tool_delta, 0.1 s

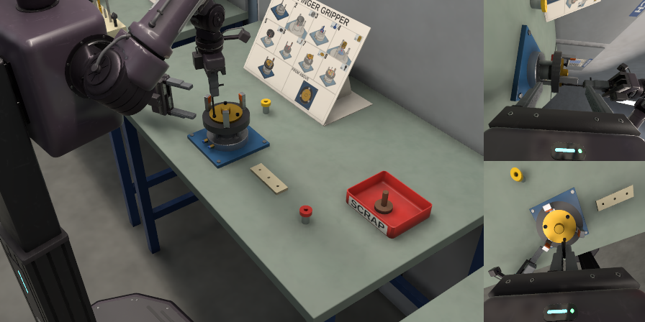R -107 780 1263, 0 100 0, 26 0 -97, 4. L -184 856 1335, 89 0 -46, 0 -100 0, 86. Base. Camera 963, -3 63 78, 100 4 0

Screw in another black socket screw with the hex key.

R500500501500500512496 L500500500
